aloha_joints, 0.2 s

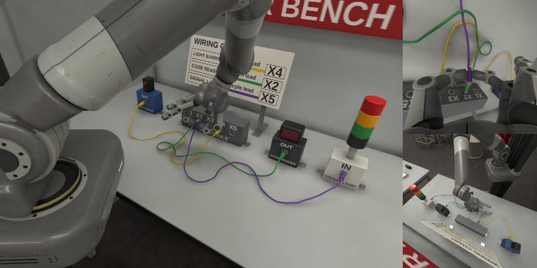R joints -8 51 49 103 -33 61 -121, 334 421 93, -42 12 -90, -87 23 43, 7, tips 0 -17 157, 30 103 173, 0 14 160, -30 108 170. Torso joints 812. Base. Camera 310 -327 568, 5 83 -56, 100 -5 3
[-0.147, 0.886, 0.857, 1.792, -0.574, 1.068, -2.117, 0.05, 0.000, -0.017, 0.157, 0.030, 0.103, 0.173, 0.000, 0.014, 0.160, -0.030, 0.108, 0.170, 0.812, 0.000, 0.000, 0.000]

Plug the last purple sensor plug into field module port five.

[-0.007, 1.004, 0.856, 1.698, -0.511, 1.138, -2.220, 0.00, 0.000, -0.004, 0.150, 0.030, 0.102, 0.174, 0.000, -0.009, 0.146, -0.030, 0.108, 0.170, 0.812, 0.000, 0.000, 0.000]
